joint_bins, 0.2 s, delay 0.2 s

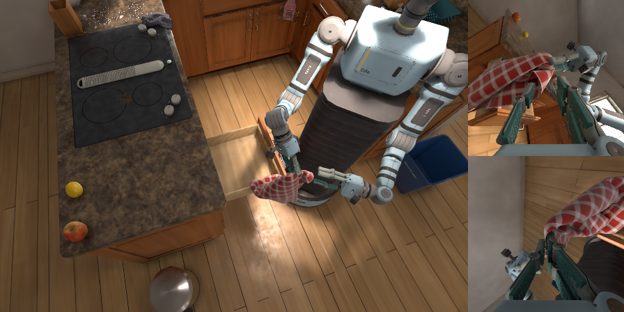R joints 33 9 98 47 -107 -129, 481 -119 1075, 27 59 -76, -40 -65 -64, 3. L joints 22 -1 65 90 -82 152, 446 -23 1041, 14 -99 1, -42 -5 91, 40. Torso joints 472. Camera 923 -159 1970, -39 -20 -90, -45 89 0

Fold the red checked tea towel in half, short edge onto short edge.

128 128 127 128 128 128 10 132 123 121 125 130 124 84 128
